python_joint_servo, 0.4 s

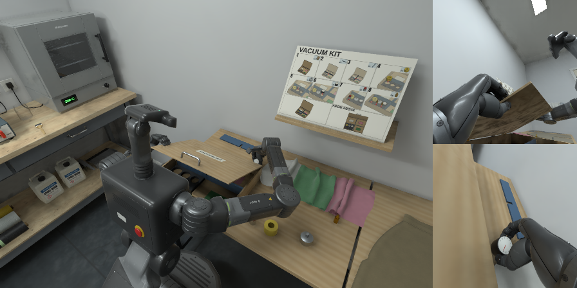R joints 84 38 -71 80 84 -61 -13, 621 -151 29, 0 0 -100, 64 76 0, 36, tips 15 20 125, 24 72 126, 6 71 125, -10 40 58, -21 39 53. L joints 5 14 32 120 138 -77 -30, 324 225 186, 0 -100 0, -42 0 -91, 0, tips 16 -40 124, 21 -55 125, 4 -56 124, -12 -56 121, -27 -55 109. Torso joints 184. Base. Camera -268 -577 903, 63 49 -60, 58 -81 -6
right.servo_j([1.470, 0.671, -1.239, 1.389, 1.474, -1.061, -0.229])
right.gripper.move(0.036)
right.move_thumb(0.015, 0.020, 0.125)
right.move_index(0.024, 0.072, 0.126)
right.move_middle(0.006, 0.071, 0.125)
right.move_ring(-0.010, 0.040, 0.058)
right.move_little(-0.021, 0.039, 0.053)
left.servo_j([0.089, 0.241, 0.555, 2.092, 2.401, -1.336, -0.521])
left.gripper.move(0.000)
left.move_thumb(0.016, -0.040, 0.124)
left.move_index(0.021, -0.055, 0.125)
left.move_middle(0.004, -0.056, 0.124)
left.move_ring(-0.012, -0.056, 0.121)
left.move_little(-0.027, -0.055, 0.109)
torso.move(0.184)
base.move(0.000, 0.000, 0.000)

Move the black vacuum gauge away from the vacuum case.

right.servo_j([1.525, 0.674, -1.212, 1.396, 1.498, -1.128, -0.215])
right.gripper.move(0.021)
right.move_thumb(0.017, 0.041, 0.119)
right.move_index(0.023, 0.060, 0.123)
right.move_middle(0.005, 0.061, 0.122)
right.move_ring(-0.010, 0.041, 0.057)
right.move_little(-0.021, 0.040, 0.051)
left.servo_j([0.089, 0.242, 0.553, 2.091, 2.397, -1.331, -0.519])
left.move_thumb(0.018, -0.069, 0.109)
left.move_index(0.020, -0.040, 0.118)
left.move_middle(0.005, -0.051, 0.121)
left.move_ring(-0.012, -0.054, 0.120)
left.move_little(-0.027, -0.053, 0.109)
